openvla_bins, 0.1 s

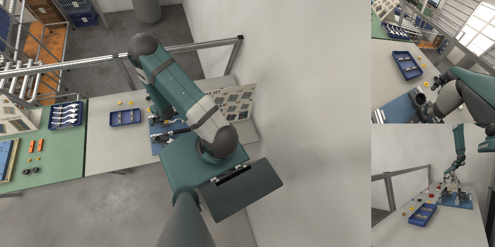R -198 -46 960, -13 43 89, -55 -78 30, 25, tips 15 19 124, 15 74 125, 7 43 74. Base. Head -25 68. Camera 1069, 0 -37 -93

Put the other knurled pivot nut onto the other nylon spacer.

116 126 121 131 127 115 66 128 128 128 128 128 128 128 128 128 128 128 128 128 128
